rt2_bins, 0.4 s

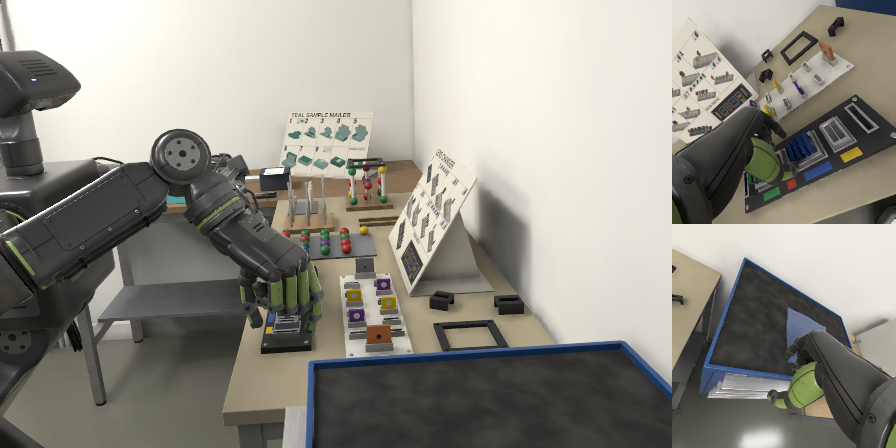R 492 -400 241, 0 1 -100, 93 -36 0, 36, tips 15 12 124, 15 81 125, 7 44 74, -10 40 66, -21 39 60. L 461 107 65, 0 0 -100, -100 -1 0, 27, tips 15 -18 124, 15 -77 125, 7 -43 70, -10 -41 61, -22 -40 55. Base. Camera 557 -1056 558, 1 96 -29, 100 -3 -6

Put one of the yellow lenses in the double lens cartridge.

0 128 128 128 128 128 128 160 128 128 128 128 128 128 128 128 128 128 128 128 128 128 128 185 123 146 128 128 128 188 128 128 128 128 129 128 128 128 130 128 128 130 127 128 129 128 128 128
